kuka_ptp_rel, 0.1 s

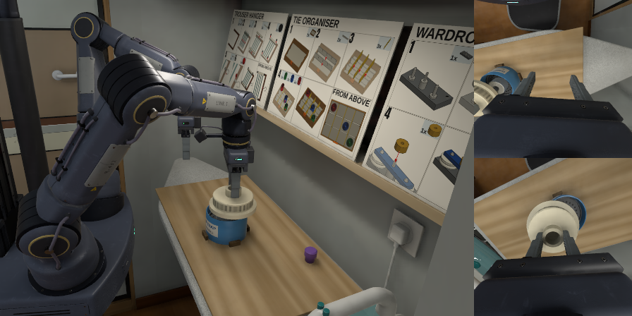R joints -13 35 26 88 -32 75 48, 451 -31 1029, 0 0 -100, 0 100 0, 39. L joints -21 0 -5 117 -20 70 24, 331 199 1043, 0 0 -100, 0 100 0, 70. Torso joints 505. Camera 327 -848 1466, 14 91 -39, 99 -14 4

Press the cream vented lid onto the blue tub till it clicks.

R: PTP_REL {A1 -0.59, A2 0.38, A3 -0.04, A4 0.01, A5 -0.05, A6 -0.19, A7 0.67}
R: GRIP(29.8)
